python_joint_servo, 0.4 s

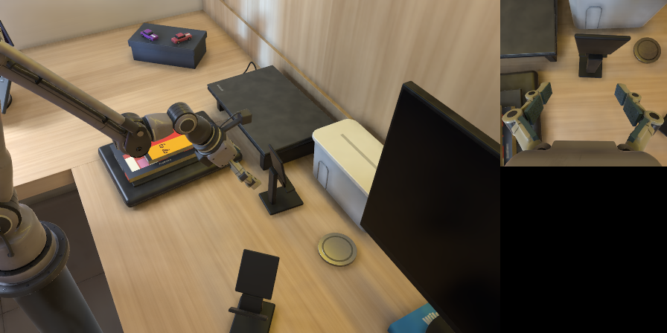R joints -1 17 144 -2 55 5, 497 -2 131, 57 -3 -82, -6 -100 -1, 106. Camera 174 -624 839, 33 62 -71, 89 -47 1
arm.servo_j([-0.013, 0.299, 2.514, -0.044, 0.960, 0.086])
arm.gripper.move(0.106)

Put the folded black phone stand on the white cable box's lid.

arm.servo_j([0.026, 0.407, 2.448, -0.034, 0.960, 0.069])
